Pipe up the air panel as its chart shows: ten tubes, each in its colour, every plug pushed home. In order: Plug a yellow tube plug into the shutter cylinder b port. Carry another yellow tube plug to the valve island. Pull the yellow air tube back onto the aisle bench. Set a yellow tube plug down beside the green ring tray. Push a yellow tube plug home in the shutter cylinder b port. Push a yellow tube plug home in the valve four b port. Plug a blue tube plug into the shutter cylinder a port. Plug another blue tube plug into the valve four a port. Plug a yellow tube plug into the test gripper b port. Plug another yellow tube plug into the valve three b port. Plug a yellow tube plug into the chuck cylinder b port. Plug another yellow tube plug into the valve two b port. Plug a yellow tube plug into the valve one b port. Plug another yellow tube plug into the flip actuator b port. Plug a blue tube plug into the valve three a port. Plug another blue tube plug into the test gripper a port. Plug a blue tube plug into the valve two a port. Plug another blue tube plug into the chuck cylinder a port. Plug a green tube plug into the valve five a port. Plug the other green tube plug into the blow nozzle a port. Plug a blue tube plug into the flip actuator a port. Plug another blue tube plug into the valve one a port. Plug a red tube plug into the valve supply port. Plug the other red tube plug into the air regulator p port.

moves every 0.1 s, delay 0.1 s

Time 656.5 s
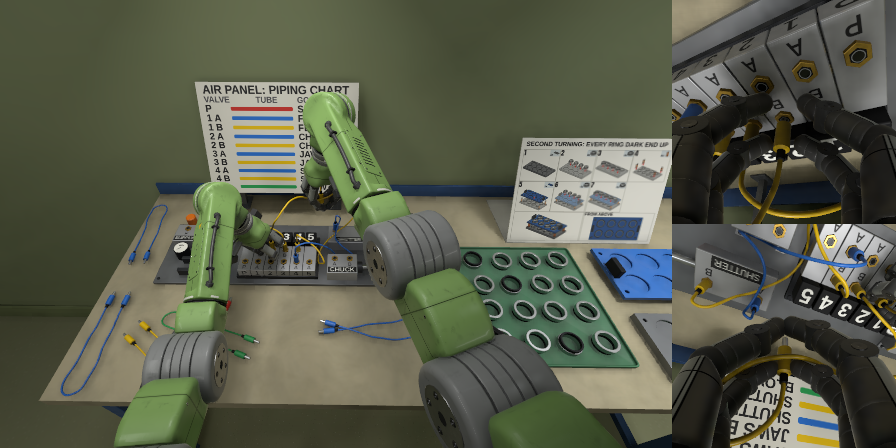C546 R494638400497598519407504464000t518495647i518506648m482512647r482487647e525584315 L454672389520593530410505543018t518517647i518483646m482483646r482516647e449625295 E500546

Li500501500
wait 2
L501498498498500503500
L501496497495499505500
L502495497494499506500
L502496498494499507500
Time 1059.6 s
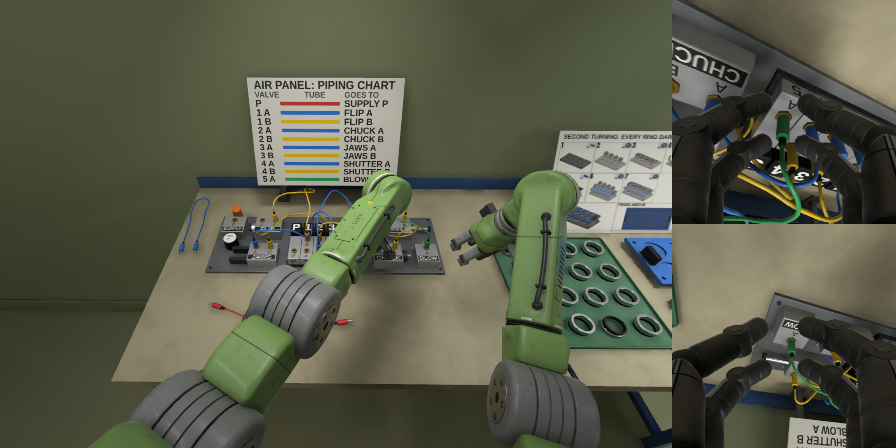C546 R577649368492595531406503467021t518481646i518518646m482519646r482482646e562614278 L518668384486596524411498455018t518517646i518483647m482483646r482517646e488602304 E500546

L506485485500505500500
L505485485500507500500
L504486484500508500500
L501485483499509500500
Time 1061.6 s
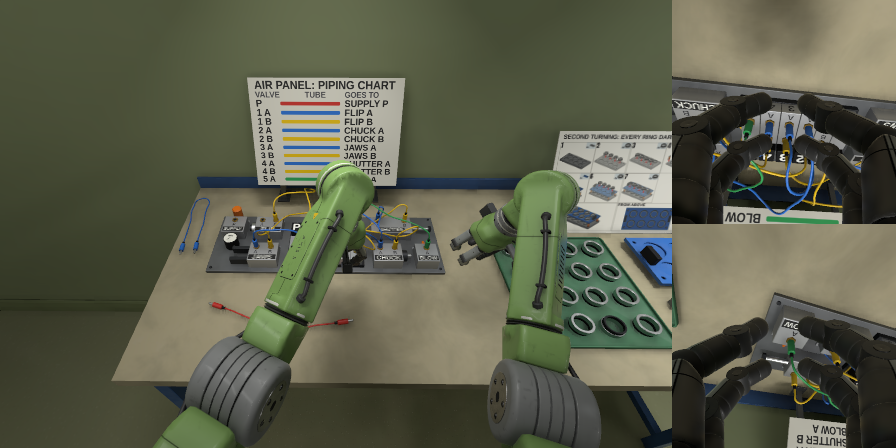C546 R577649369492595531406503467021t518481646i518518646m482519646r482482646e562614279 L502648362497597522401499490018t518517646i518483647m482483646r482517646e472610284 E500546

hold
B501501500
B504508500
B509520500
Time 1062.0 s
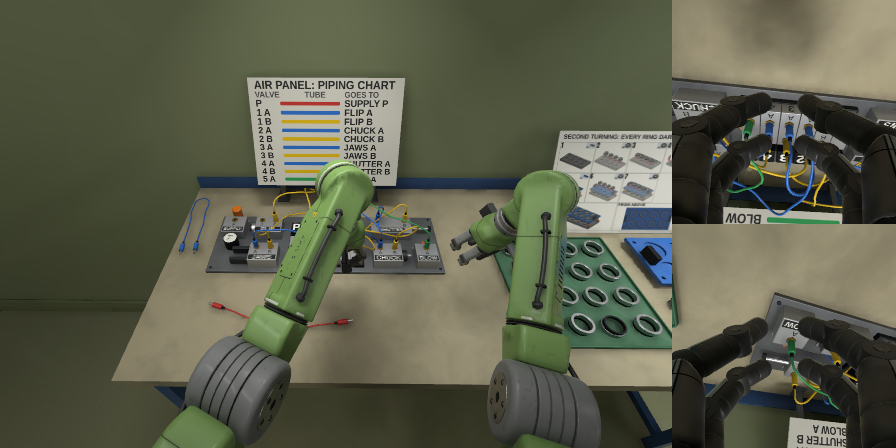C546 R577649369492595531406503467021t518481646i518518646m482519646r482482646e562614279 L502648362496597522400499490018t518517646i518483647m482483646r482517646e472610284 E500546

B515533500
B521544500
B525552500
B526555500
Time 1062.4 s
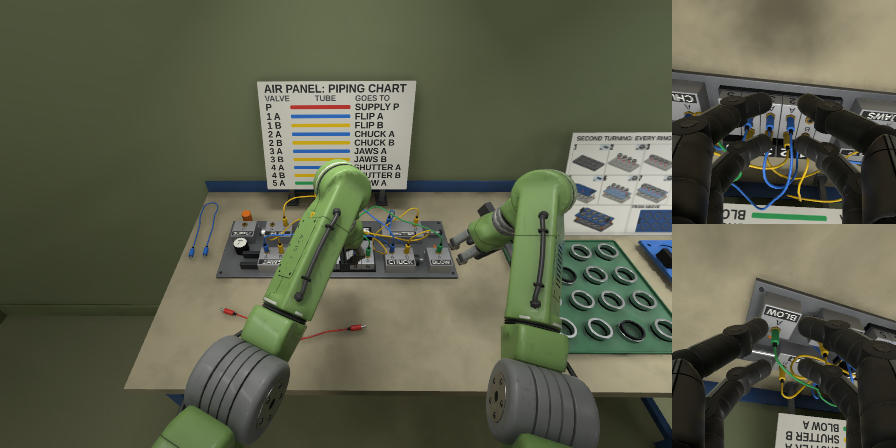C545 R575649370492595531406503467021t518481646i518518646m482519646r482482646e559614281 L500648363496597522401498490018t518517646i518483647m482483646r482517646e469610286 E500546

B525553501
B522546500
B517536500
B510523500
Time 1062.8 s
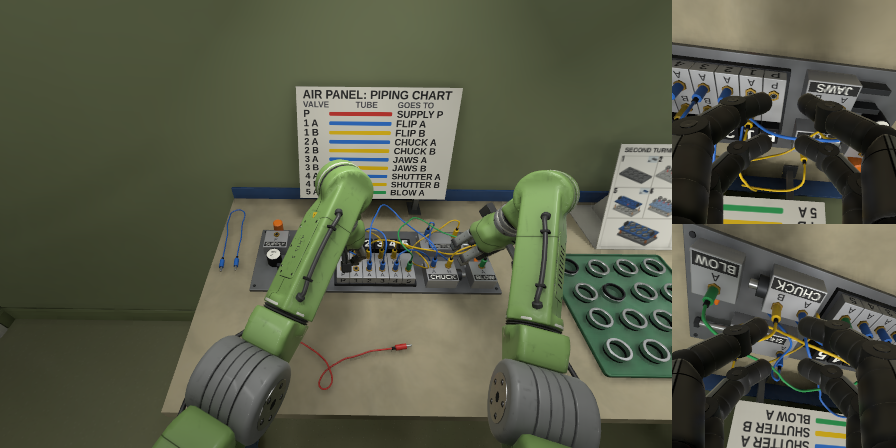C546 R578649368493595531406504467021t518481646i518518646m482519646r482482646e565614278 L503648362497598522400499490018t518517646i518483647m482483646r482517646e475610283 E500546

B504509500
hold
hold
hold
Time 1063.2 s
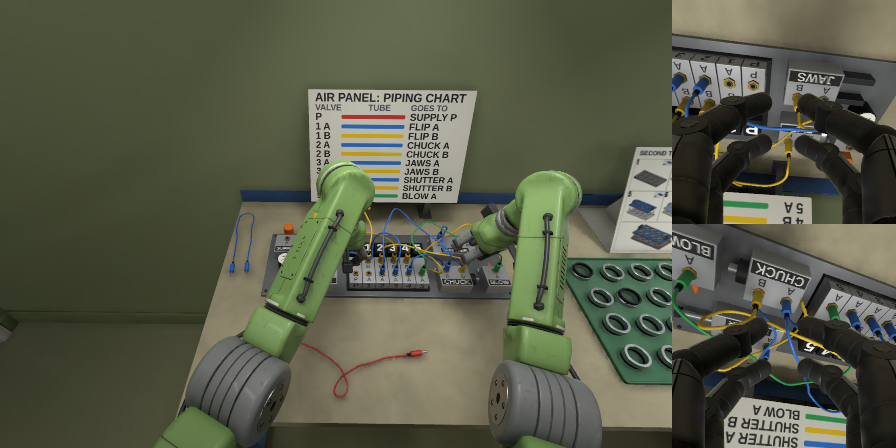C546 R578649368492595531406503467021t518481646i518518646m482519646r482482646e564614278 L503648362497597522400499490018t518517646i518483647m482483646r482517646e474610284 E500546

hold
hold
hold
hold
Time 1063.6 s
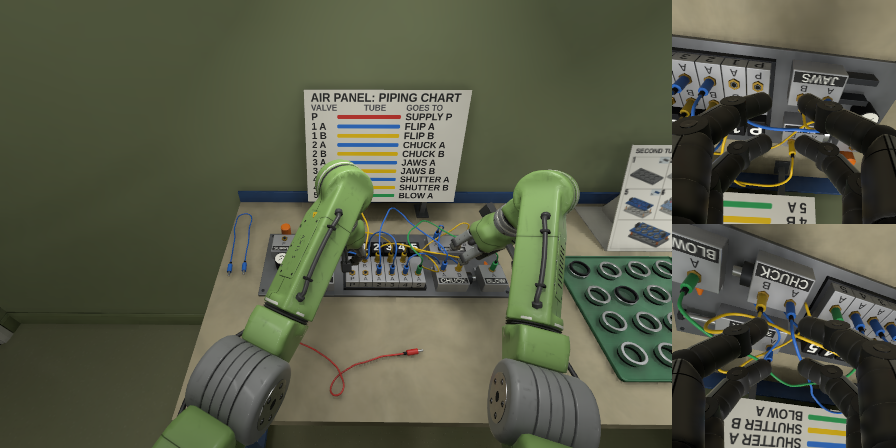C546 R577649369492595531406503467021t518481646i518518646m482519646r482482646e562614279 L501648362496597522400499490018t518517646i518483647m482483646r482517646e472610284 E500546

hold
hold
L499499499
R498499498 L493499499
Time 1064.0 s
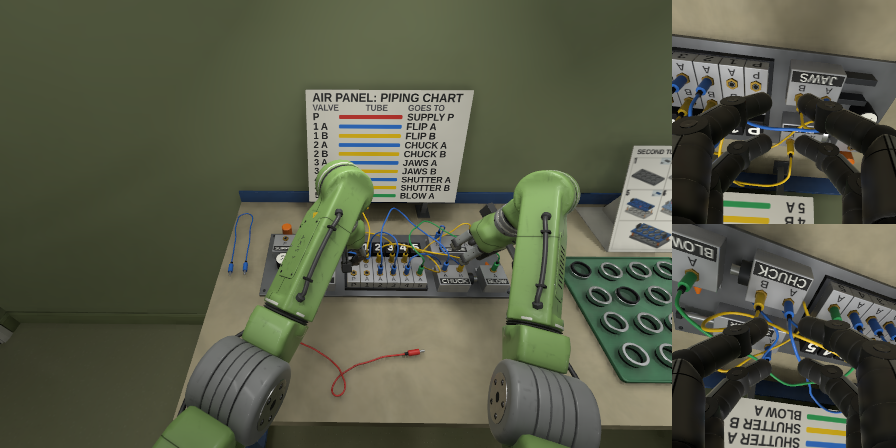C546 R577649369492595531406503467021t518481646i518518646m482519646r482482646e562614279 L502648362496597522400499490018t518517646i518483647m482483646r482517646e472610284 E500546

R496500496500499500500 L486500499499500500500
R495500495 L478500499498500500500
R496499494500499500500 L473500499497500500500
R496499494500499500500 L470500499496500499500
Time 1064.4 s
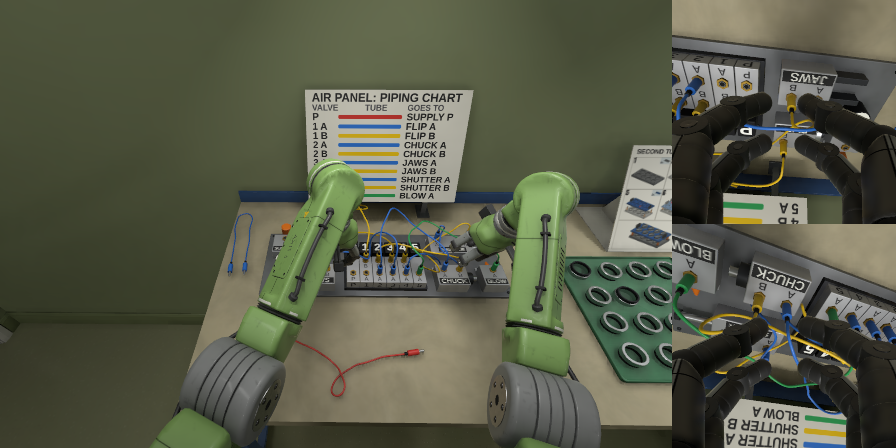C546 R576649368492595531406503466021t518481646i518518646m482519646r482482646e562614278 L497648362496598521400498490018t518517646i518483647m482483646r482517646e470610284 E500546

R496500493499498500500 L470499500496500499500
R495500492499498500500 L469500500497499500500
R495501491500498500500 L469501500497500501500
R494501491500498499500 L470502500497500500500
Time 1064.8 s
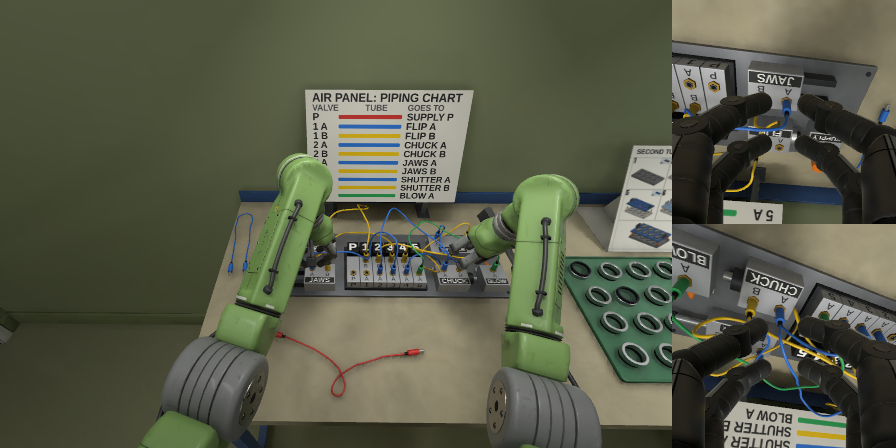C546 R575650365491595530407503464021t518481646i518518646m482519646r482482646e561615275 L483648363497599515401498490018t518517646i518483647m482483646r482517646e464610284 E500546

R494500491499498499500 L470501500497500500500
R495499492499498500500 L469502500496499500500
R495500492500498500500 L469502501496499500500
R495500493500498500500 L470503503497500500500
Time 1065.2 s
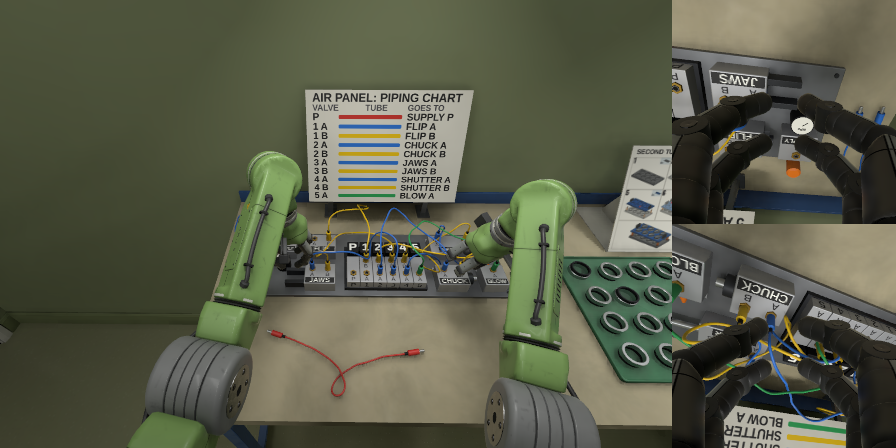C546 R573650362491595529408503461021t518481646i518518646m482519646r482482646e560615274 L472649363497599511401498490018t518517646i518483647m482483646r482517646e460609286 E500546

R495501492499498500500 L470505503497500500500
R496500492499498500500e499506499 L471507505e494498505
R496500492500498500500 L473510507498499500500
R496500493500498500500 L475511509498499500500
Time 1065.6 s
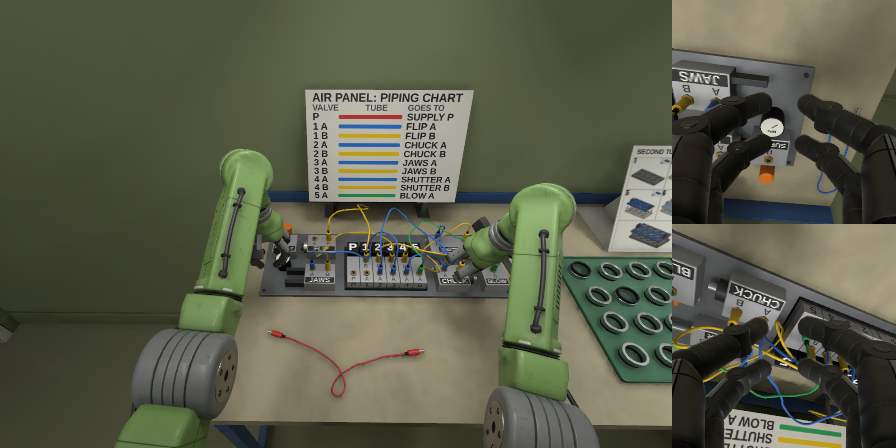C546 R571650359490595529409503458021t518481646i518518646m482519646r482482646e559617271 L458651365498600506401498490018t518517646i518483647m482483646r482517646e455607289 E500546

R495500493 L476511511498499500500
R495501492499498500500 L476514511498500500500
R496501492 L477515511498500500500
R496500492499498500500 L479517511498499500500
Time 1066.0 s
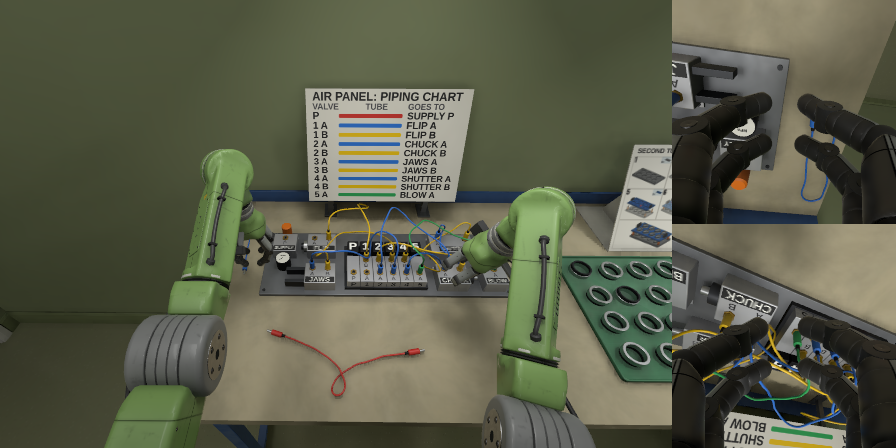C546 R570650356490595528410503456021t518481646i518518646m482519646r482482646e559617269 L450655369498600503401498489018t518517646i518483647m482483646r482517646e452607294 E500546

R495500492500498500500 L481518512498499500500
R495500492500498500500 L484520512498500500500
R496501492499498500500 L486522512498500500500
R497500492499498500500 L489524512499500500500
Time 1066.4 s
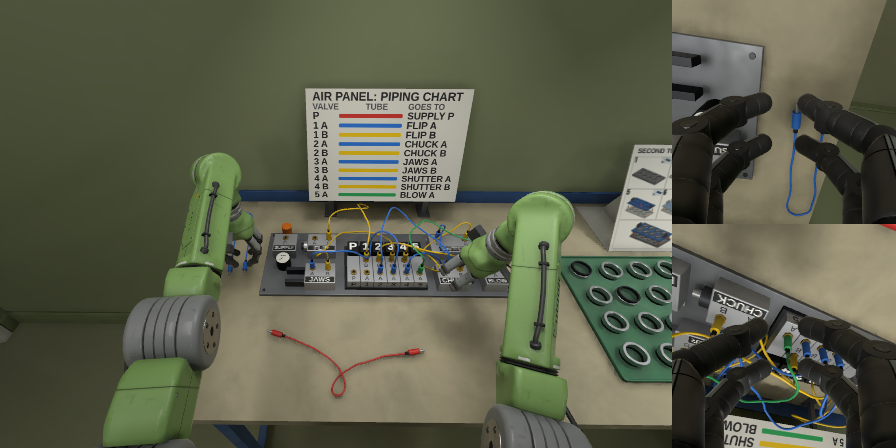C546 R568651353489596527411503454021t518481646i518518646m482519646r482482646e558618266 L441664375499600498401498488018t518517646i518483647m482483646r482517646e448607303 E500546

R497500493 L492525511499500500500
R497500495500499500500 L494524509499500500500
R497500495 L496522507499500500500
R498500495500499500500 L498518505499500500500
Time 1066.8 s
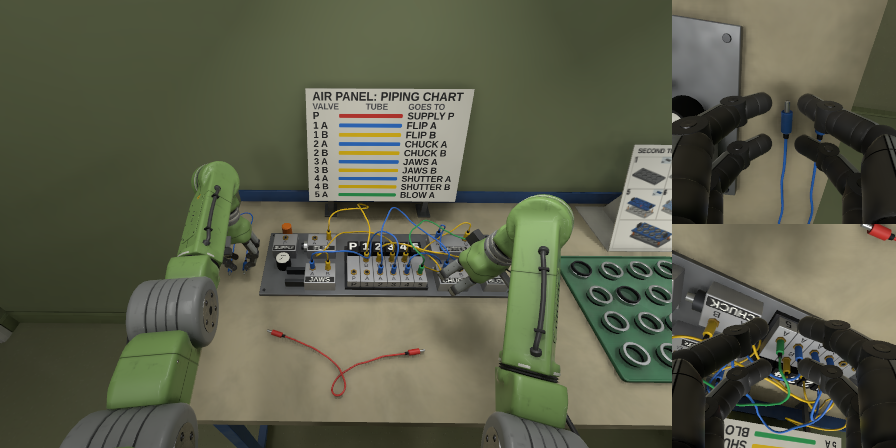C546 R567651351489596527412503452021t518481646i518518646m482519646r482482646e557618265 L438674380499600495401498488018t518517646i518483647m482483646r482517646e446607308 E500546

R498500496 L499513503
R499500497499499500500 L500507501
hold
Re501508505 Le500504502
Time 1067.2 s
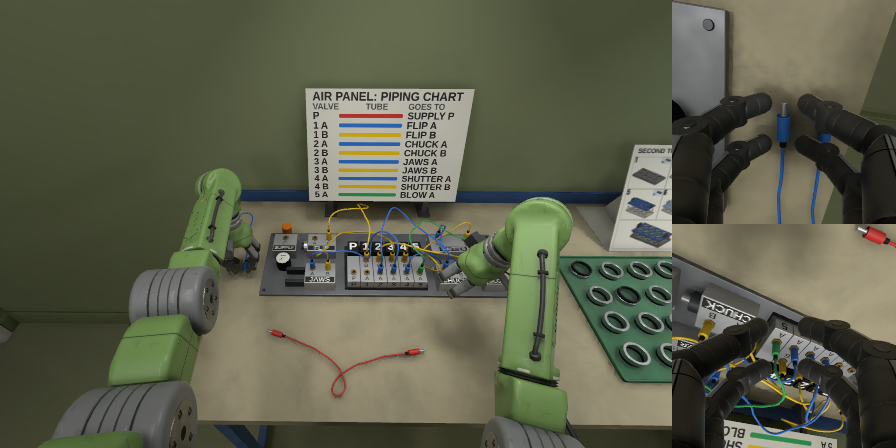C546 R566651350489596526413503451021t518481646i518518646m482519646r482482646e557618264 L437680381499600493401498488018t518517646i518483647m482483646r482517646e446607311 E500546

hold
hold
hold
hold
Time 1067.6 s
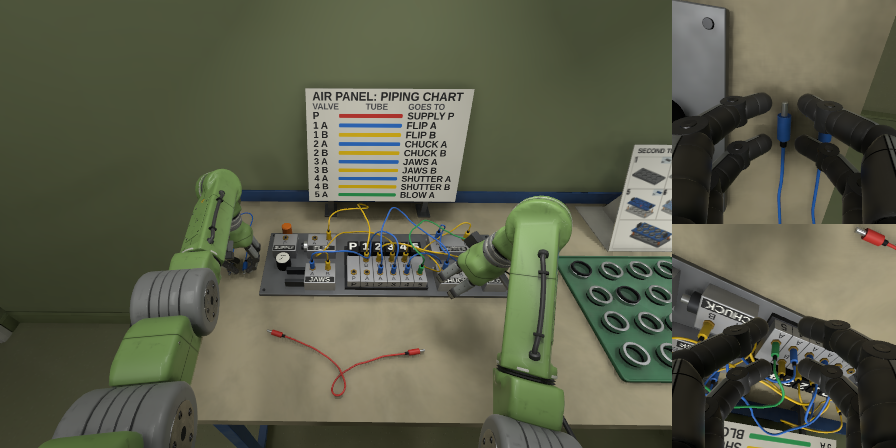C546 R566651350488596526413503451021t518481646i518518646m482519646r482482646e557620265 L437680382499600494401498488018t518517646i518483647m482483646r482517646e446607311 E500546

hold
L501499498
L502499498
hold
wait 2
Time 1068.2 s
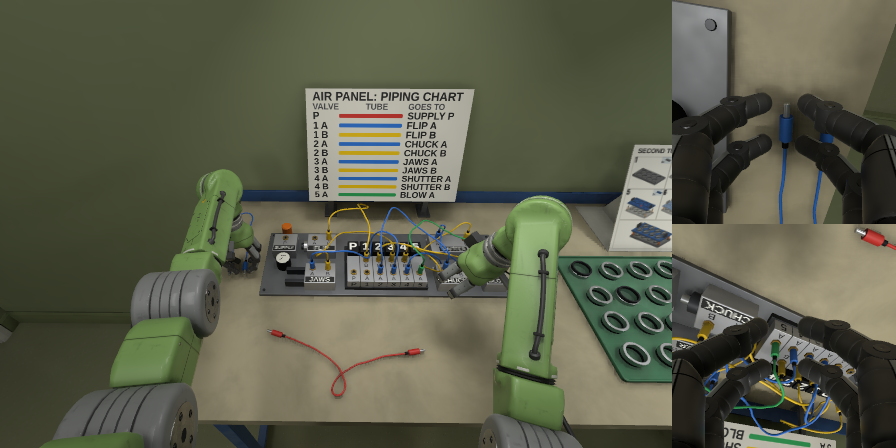C546 R566651350488596526413503451021t518481646i518518646m482519646r482482646e557620265 L438680382499600494401498488018t518517646i518483647m482483646r482517646e446608311 E500546

L499502500499500500500
L499505500
L499507500499500500500
L499508499499500500500
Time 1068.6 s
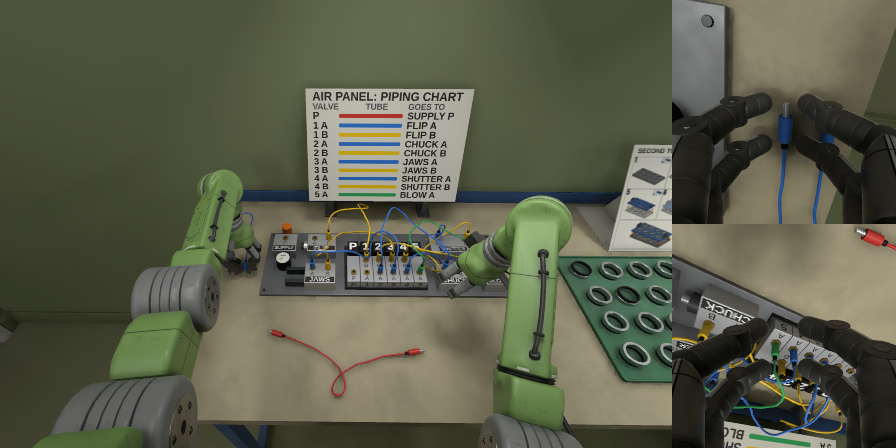C546 R566651350489596526413503451021t518481646i518518646m482519646r482482646e557620265 L437681382499600492401498488018t518517646i518483647m482483646r482517646e446607313 E500546

L499507499
L500507498
hold
hold
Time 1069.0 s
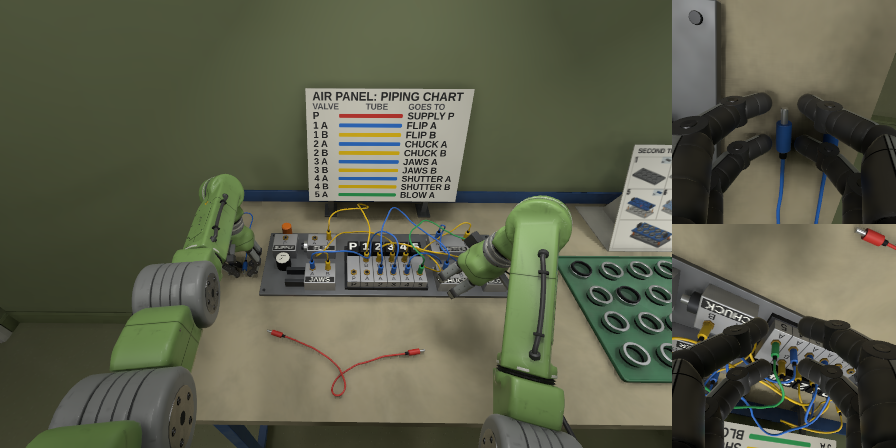C546 R566651350488596526413503451021t518481646i518518646m482519646r482482646e557620265 L437685382499600492401498488018t518517646i518483647m482483646r482517646e445606314 E500546

L500500498
hold
Lt500498500i500503500m500502500r500498500
Lt500495500i500505500m500504500r500496500
L500501498i500505500
Lt500495500i500505500m500504500r500496500
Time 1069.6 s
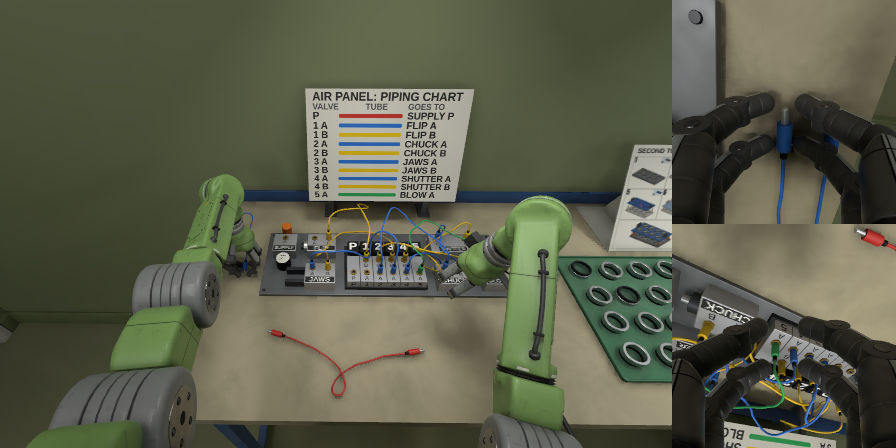C546 R566651350488596526413503451021t518481646i518518646m482519646r482482646e557620265 L437685382499600492401498488012t518514646i518486647m482485646r482515646e445607314 E500546

Lt500495500i500505500m500504500r500496500
Lt500495500i500505500m500504500r500496500
L500501498t500495500i500505500m500499500r500501500
Lt500497500i500503500m500501500r500499500
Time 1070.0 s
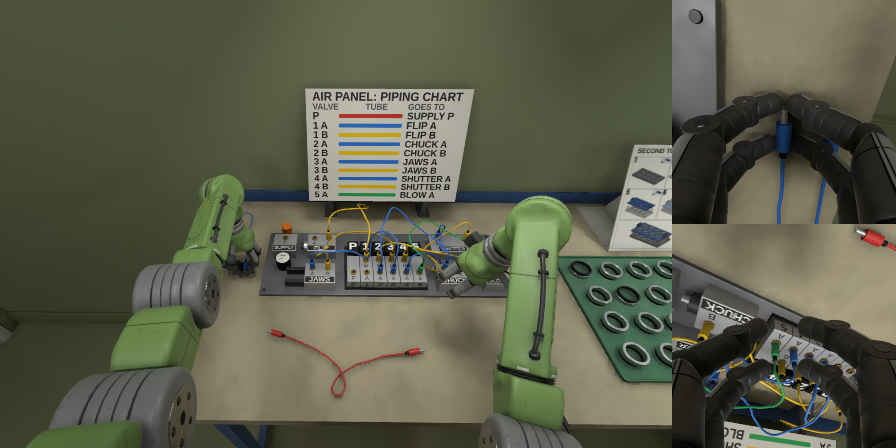C546 R566651350488596526413503451021t518481646i518518646m482519646r482482646e557620265 L437685383499600492401498488000t518508646i518492647m482487647r482513647e445607314 E500546

Lt500498499i500505498m500506498r500494498
hold
hold
L500500495499500500500
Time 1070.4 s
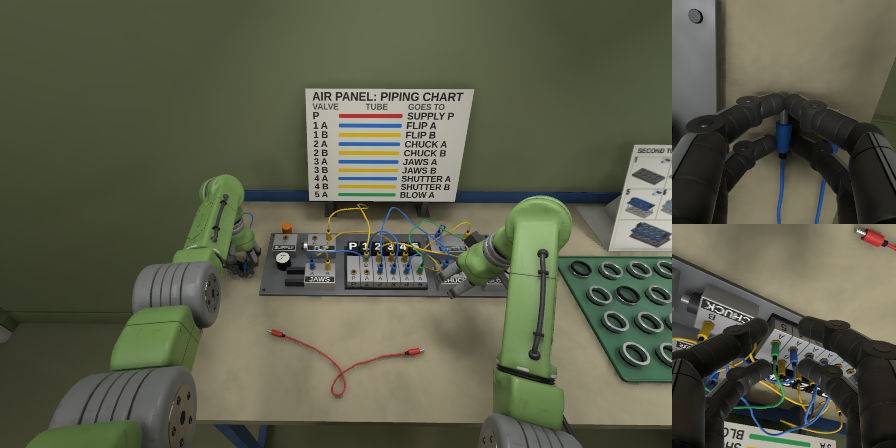C546 R566651350488596526413503451021t518481646i518518646m482519646r482482646e557620265 L437685383499600492401498488000t518507646i518494646m482487646r482512646e445607314 E500546

L500499491i500503498
L500497486499500500500
L500496482499500500500
L501495480499500500500
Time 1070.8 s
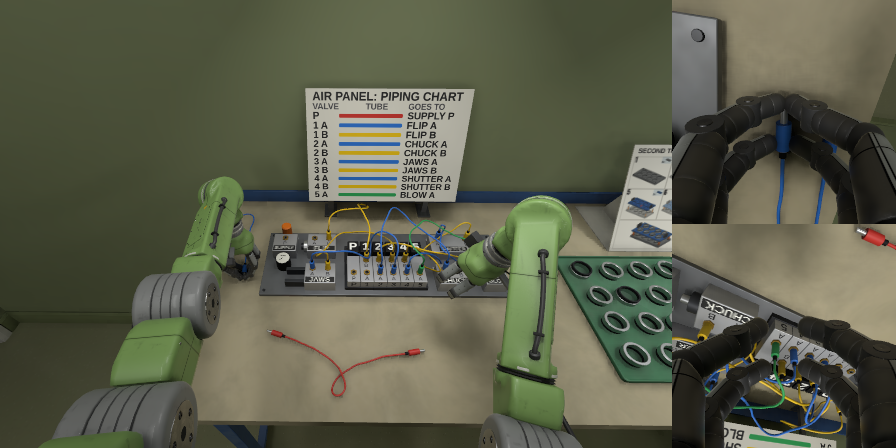C546 R566651350488596526413503451021t518481646i518518646m482519646r482482646e557620265 L437684379499600491401498488000t518507646i518494646m482487647r482512646e446609311 E500546

L501496480e501512485
L500497481499499500500
L500499481498497500500
L500499481498496499500
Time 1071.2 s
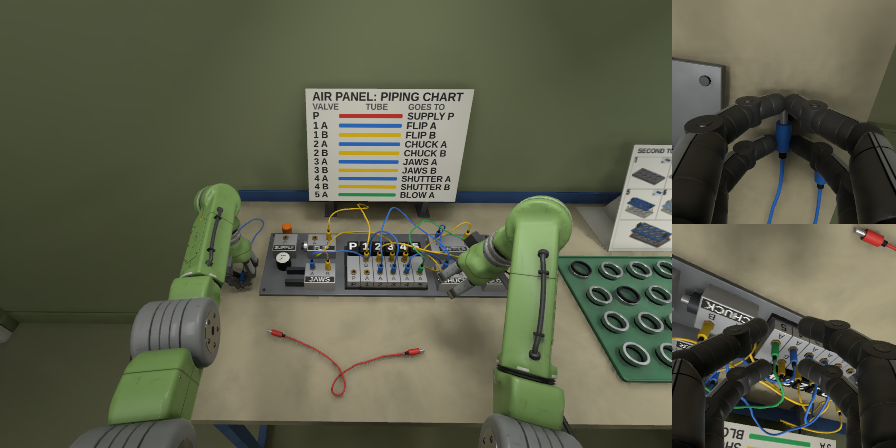C546 R566651350488596526413503451021t518481646i518518646m482519646r482482646e557620265 L437683371499600490401498487000t518507646i518494646m482487647r482512646e446614303 E500546

L500500481499495499500
L500499481499493500500
L500500480499491500500
L501499480499490500500
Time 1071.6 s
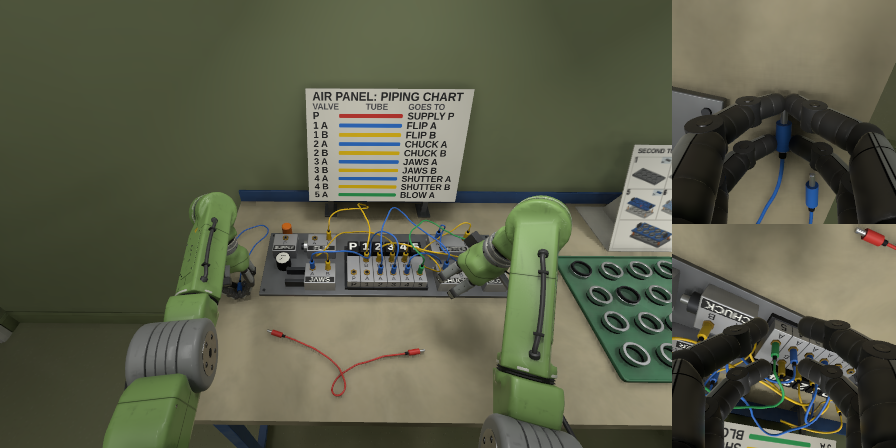C546 R566651350488596526413503451021t518481646i518518646m482519646r482482646e557620265 L438683363500599489402498479000t518507646i518494646m482487647r482512646e446617296 E500546

L501500480499489500500
L502500481499488500500
L502500482499487499500
L504499484499485499500
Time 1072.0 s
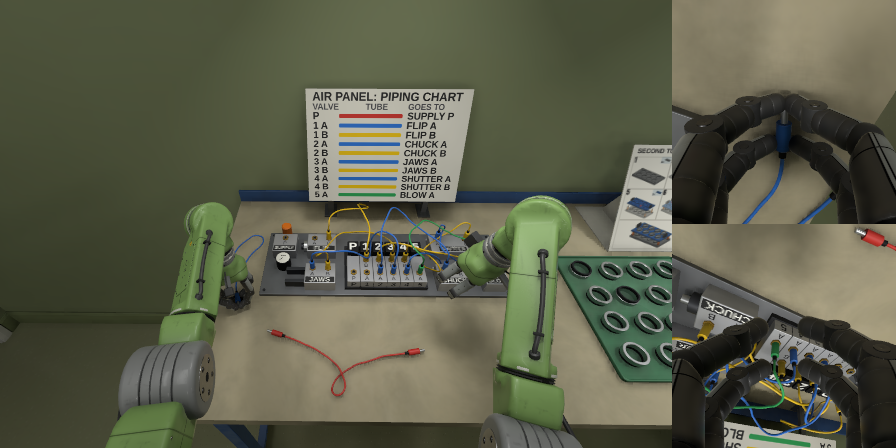C546 R566651350488596526413503451021t518481646i518518646m482519646r482482646e557620265 L439683356502599489407498463000t518507646i518494646m482487647r482512646e447619289 E500546

L505499485498484499500
L506500487498484499500
L506500489499485499500
Re500499501 L506500491499485500500e501503492
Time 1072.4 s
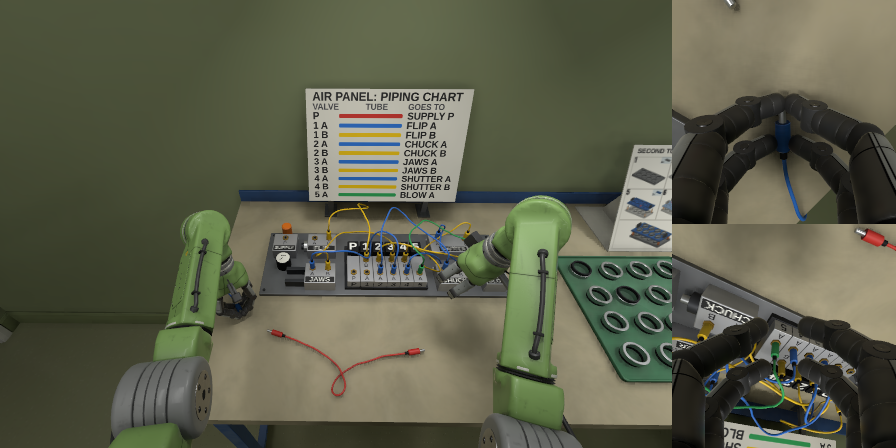C546 R566651350488596526413503451021t518481646i518518646m482519646r482482646e557620265 L442683350506599488418498443000t518507646i518494646m482488646r482512646e447619283 E500546

L506499492499484500500t500498499i500504499
L507500492499484499500m500503499
L507500493499484499500r500497499
L507500495499485499500t500497499i500504498
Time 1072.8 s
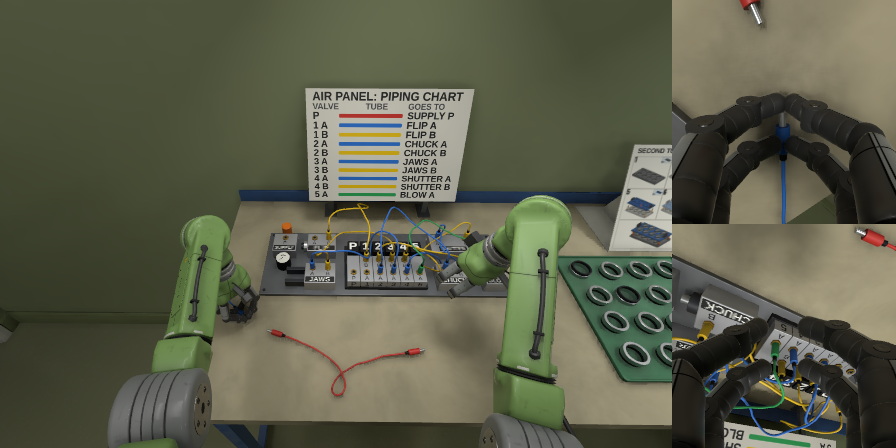C546 R566651350488596526413503451021t518481646i518518646m482519646r482482646e557619265 L446683347509599489433498426000t518507646i518494646m482492645r482509645e448619280 E500546

L507501496499485499500
L507501497500484499500
L508501497500484499500
L508501497499485499500
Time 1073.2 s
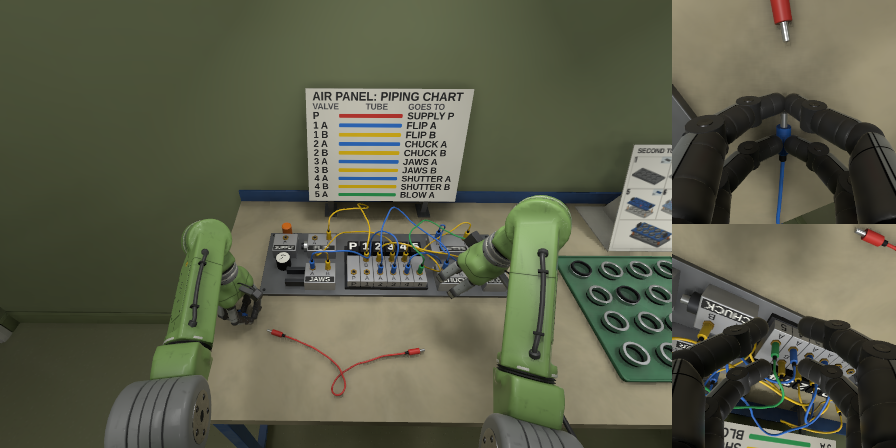C546 R566651350488596526413503451021t518481646i518518646m482519646r482482646e557620265 L449683346513599491452498412000t518506646i518494646m482492645r482508645e448619277 E500546

L509502498499485499500
L509502498500484498500
L509502498500484498500
L509503499499486498500
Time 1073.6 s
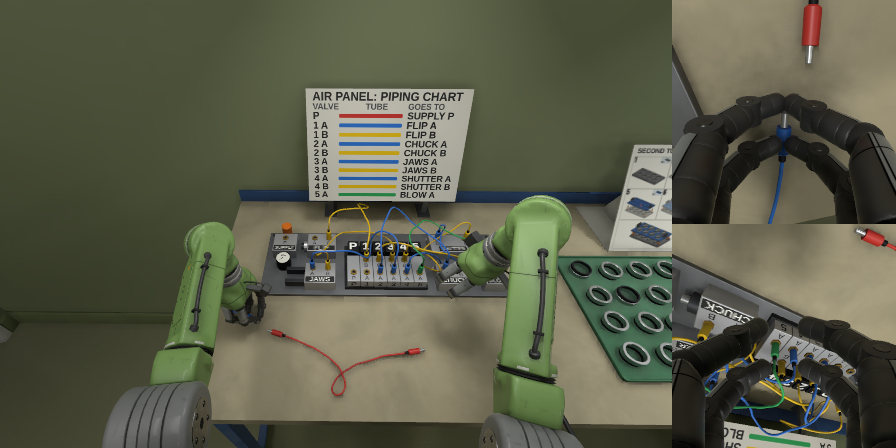C546 R566651350488596526413503451021t518481646i518518646m482519646r482482646e557620265 L453683347516599494473498404000t518506646i518494646m482492645r482508645e449618276 E500546

L509504500499487499500
L507504499500489499500m500502500
L505504499500492499500
L504504499
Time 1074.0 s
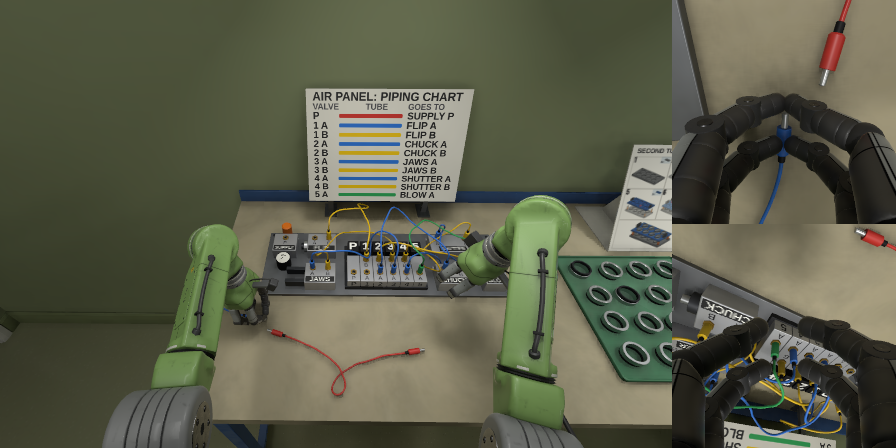C546 R566651350488596526413503451021t518481646i518518646m482519646r482482646e557620266 L457683348517598497491498400000t518506646i518494646m482492645r482508645e450618274 E500546

hold
hold
hold
hold
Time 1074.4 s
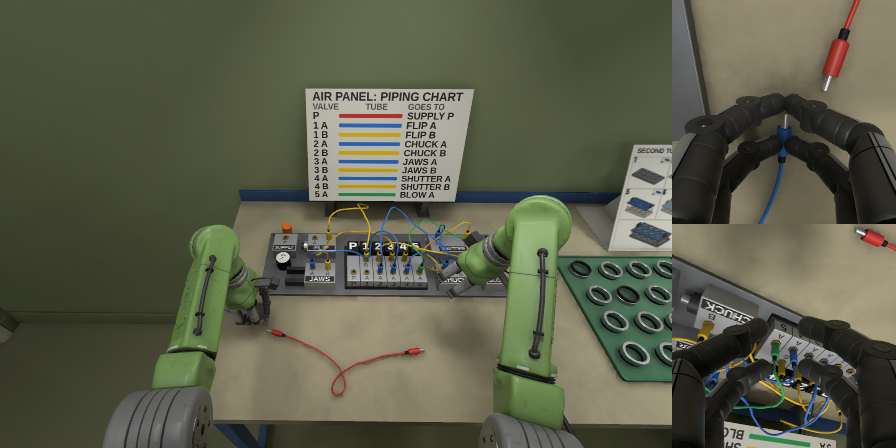C546 R566651350488596526413503451021t518481646i518518646m482519646r482482646e557620266 L457683348518598497493498400000t518506646i518494646m482492645r482508645e450618274 E500546

hold
hold
hold
hold
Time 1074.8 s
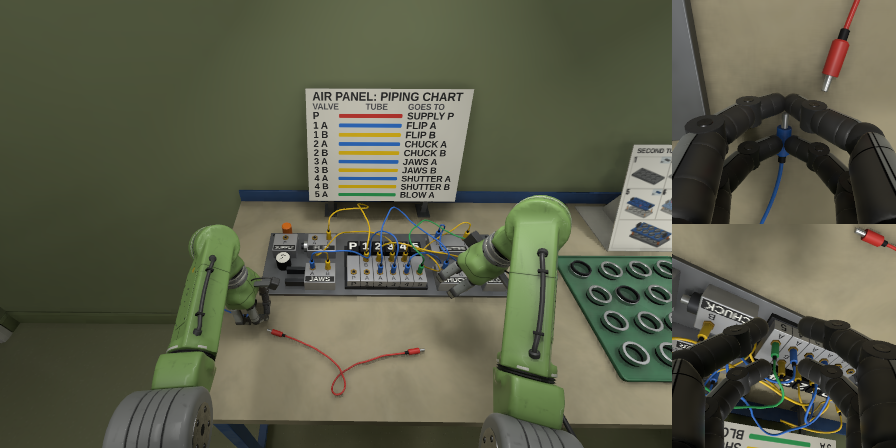C546 R566651350488596526413503451021t518481646i518518646m482519646r482482646e557620266 L457683348518598497493498400000t518506646i518494646m482492645r482508645e450618274 E500546

hold
hold
hold
hold
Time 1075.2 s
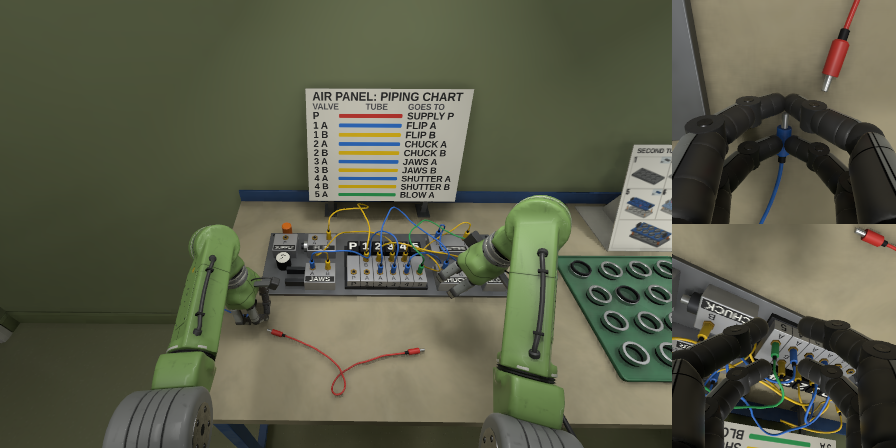C546 R566651350488596526413503451021t518481646i518518646m482519646r482482646e557620266 L457683348518598497493498400000t518506646i518494646m482492645r482508645e450618274 E500546

hold
hold
hold
hold
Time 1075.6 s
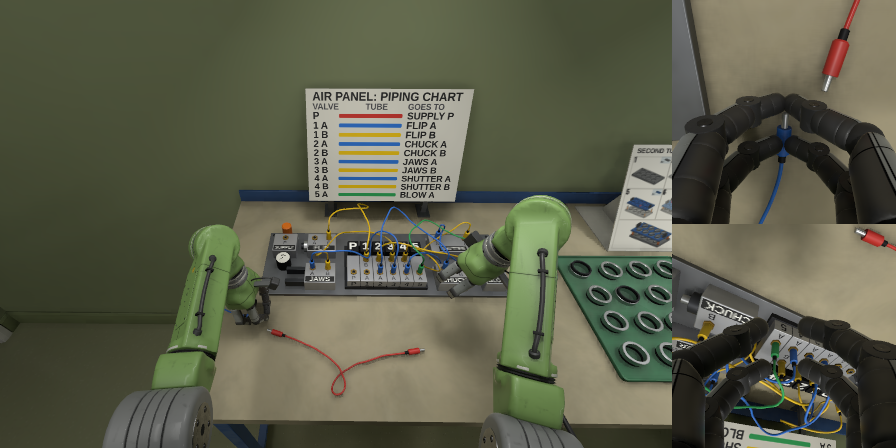C546 R566651350488596526413503451021t518481646i518518646m482519646r482482646e557620266 L457683348518598497493498400000t518506646i518494646m482492645r482508645e450618274 E500546

hold
hold
hold
hold
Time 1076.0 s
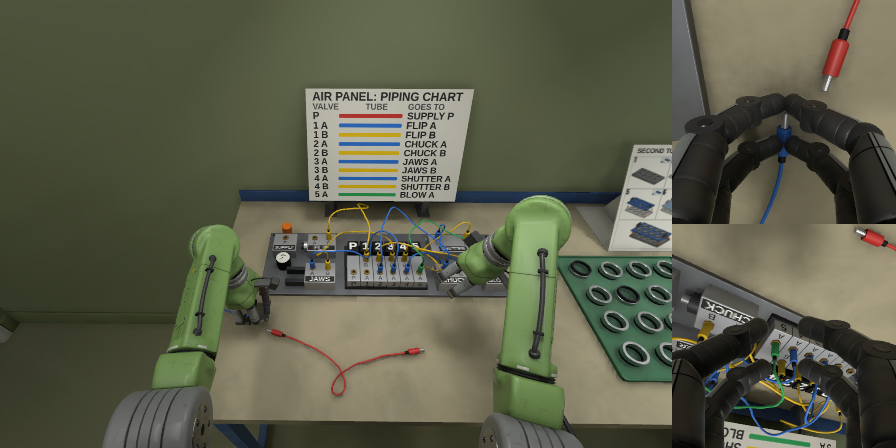C546 R566651350488596526413503451021t518481646i518518646m482519646r482482646e557620266 L457683348518598497493498400000t518506646i518494646m482492645r482508645e450618274 E500546

hold
hold
hold
hold
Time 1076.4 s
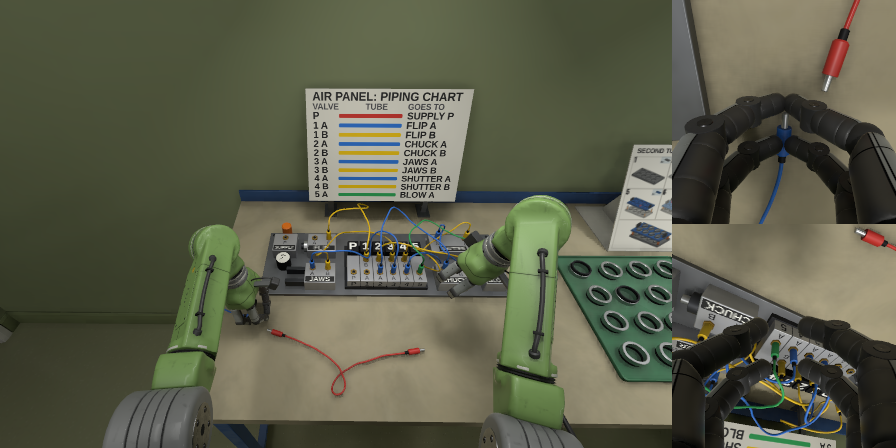C546 R566651350488596526413503451021t518481646i518518646m482519646r482482646e557620266 L457683348518598497493498400000t518506646i518494646m482492645r482508645e450618274 E500546

hold
hold
hold
hold
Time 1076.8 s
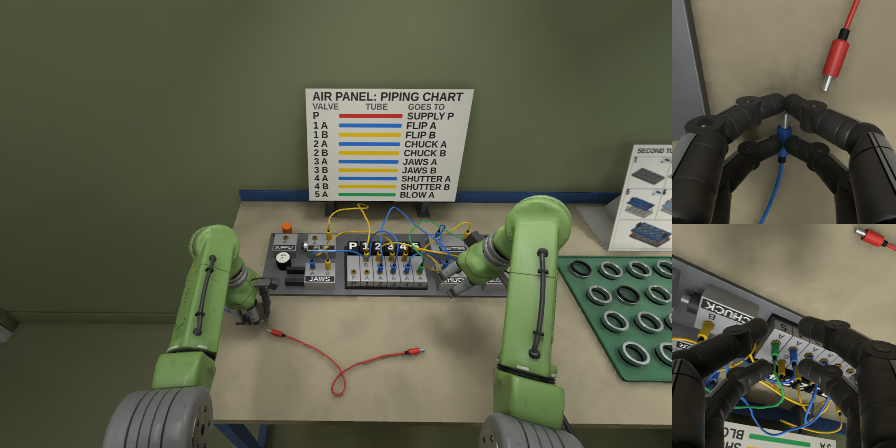C546 R566651350488596526413503451021t518481646i518518646m482519646r482482646e557620266 L457683348518598497493498400000t518506646i518494646m482492645r482508645e450618274 E500546

hold
hold
hold
hold
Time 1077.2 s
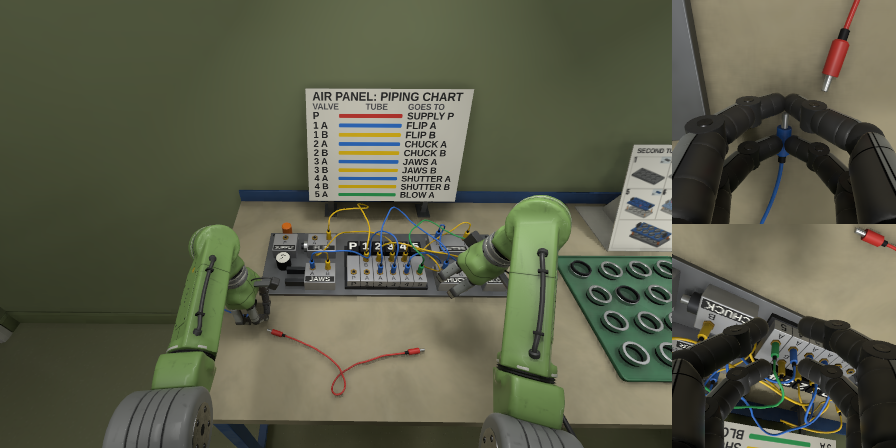C546 R566651350488596526413503451021t518481646i518518646m482519646r482482646e557620266 L457683348518598497493498400000t518506646i518494646m482492645r482508645e450618274 E500546

hold
hold
hold
hold
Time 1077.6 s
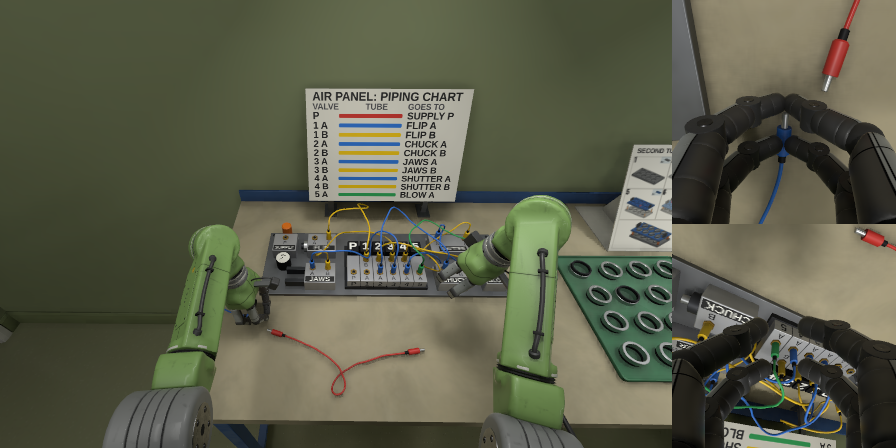C546 R566651350488596526413503451021t518481646i518518646m482519646r482482646e557620266 L457683348518598497493498400000t518506646i518494646m482492645r482508645e450618274 E500546

hold
hold
hold
hold
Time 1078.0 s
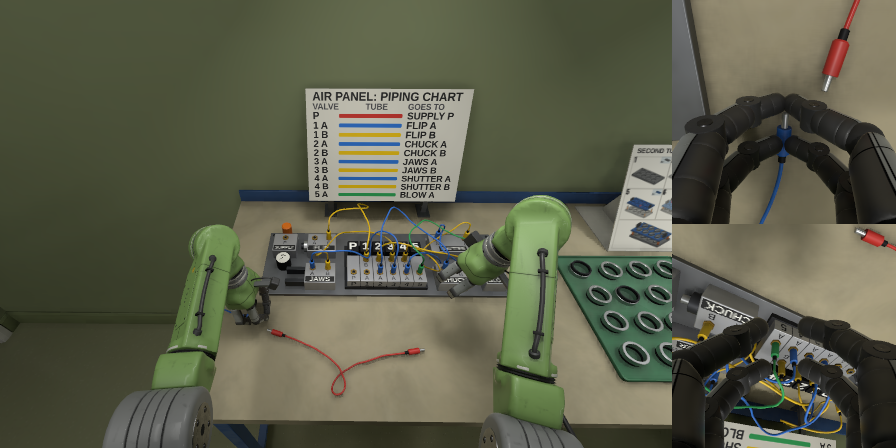C546 R566651350488596526413503451021t518481646i518518646m482519646r482482646e557620266 L457683348518598497493498400000t518506646i518494646m482492645r482508645e450618274 E500546

hold
hold
hold
hold
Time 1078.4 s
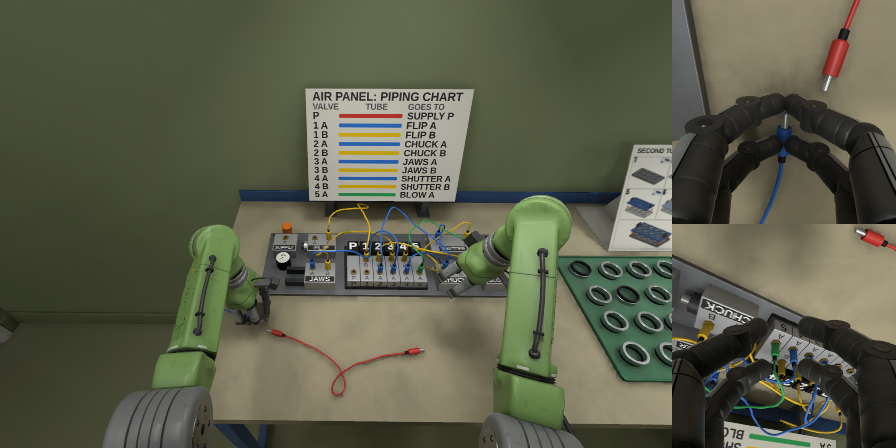C546 R566651350488596526413503451021t518481646i518518646m482519646r482482646e557620266 L457683348518598497493498400000t518506646i518494646m482492645r482508645e450618274 E500546

hold
hold
hold
hold
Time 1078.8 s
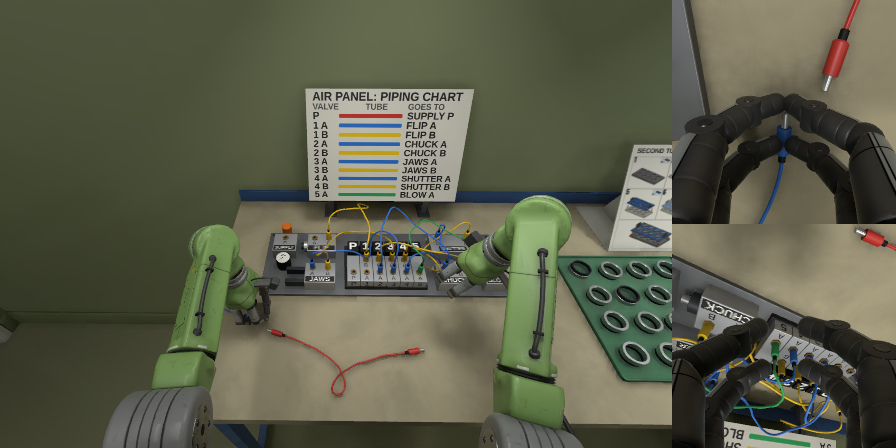C546 R566651350488596526413503451021t518481646i518518646m482519646r482482646e557620266 L457683348518598497493498400000t518506646i518494646m482492645r482508645e450618274 E500546

hold
hold
hold
hold
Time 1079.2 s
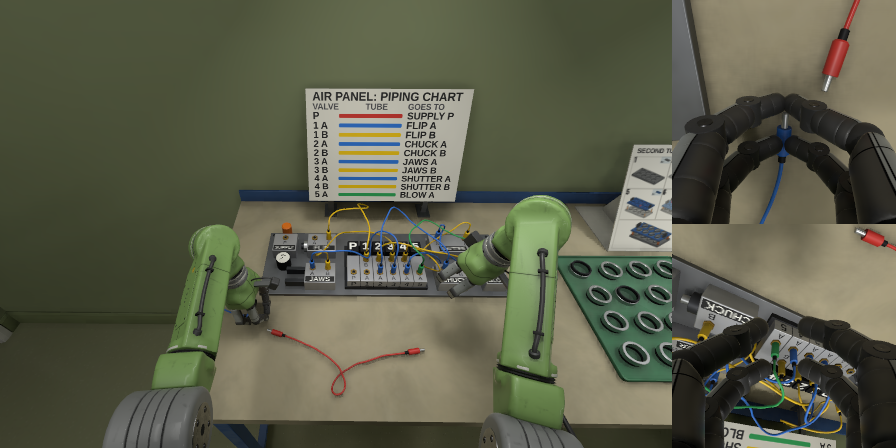C546 R566651350488596526413503451021t518481646i518518646m482519646r482482646e557620266 L457683348518598497493498400000t518506646i518494646m482492645r482508645e450618274 E500546

hold
hold
hold
hold
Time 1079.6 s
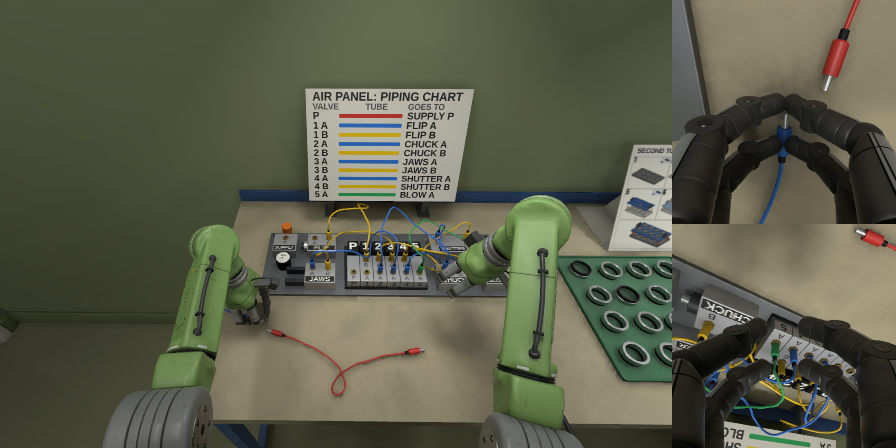C546 R566651350488596526413503451021t518481646i518518646m482519646r482482646e557620266 L457683348518598497493498400000t518506646i518494646m482492645r482508645e450618274 E500546

hold
hold
hold
hold
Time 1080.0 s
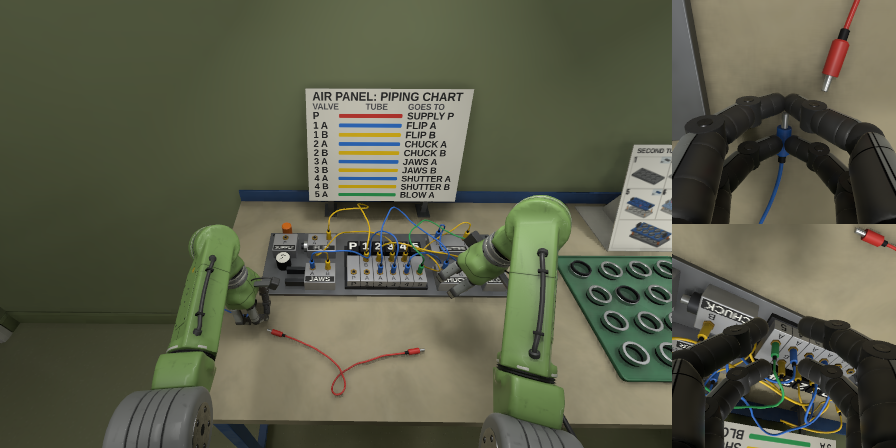C546 R566651350488596526413503451021t518481646i518518646m482519646r482482646e557620266 L457683348518598497493498400000t518506646i518494646m482492645r482508645e450618274 E500546

hold
hold
hold
hold
